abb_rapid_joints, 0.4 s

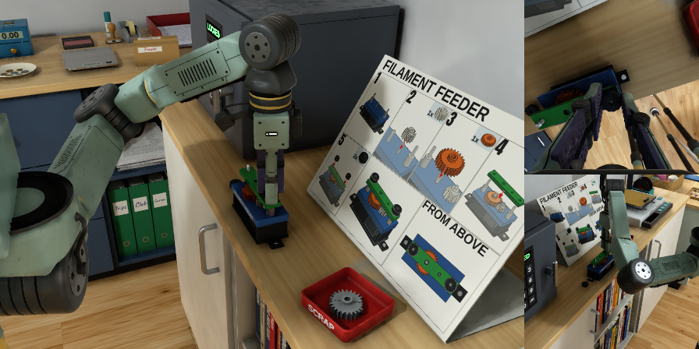R joints -74 95 56 117 69 116 148, 584 118 961, 1 0 -100, -30 -95 0, 24. Torso joints 562. Base. Camera 340 -564 1405, 27 82 -50, 95 -32 0
MoveAbsJ [-74.4,95.3,56.4,116.8,68.8,116.3,148.5], vmax, fine, tool0;
g_MoveTo 23.7;
Set_torso [561.8];
Set_base [0.0,0.0,0.0];

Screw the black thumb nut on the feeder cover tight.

g_MoveTo 37.9;
Set_base [0.0,0.1,0.0];
